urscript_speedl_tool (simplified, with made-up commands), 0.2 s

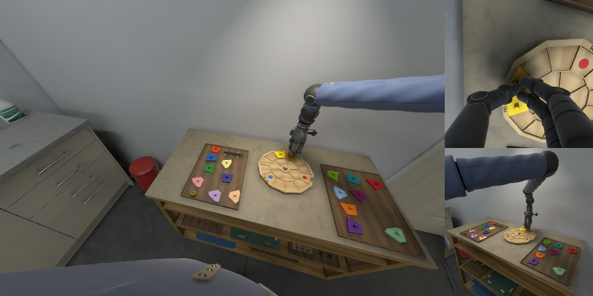R 414 645 621, -2 100 -3, -13 -4 -99, 0, tips 0 -9 176, 15 10 177, -15 7 177. Base. Camera 707, 0 70 71, 100 0 0

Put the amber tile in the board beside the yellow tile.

speedl(in_tool([0.001, -0.002, 0.014, -0.11, 0.00, -0.04]), a=5)
rq_move(255)
set_thumb([0.000, 0.000, 0.000])
set_index([0.000, 0.000, 0.000])
set_middle([0.000, 0.000, 0.000])
set_base([0.000, 0.000, 0.00])
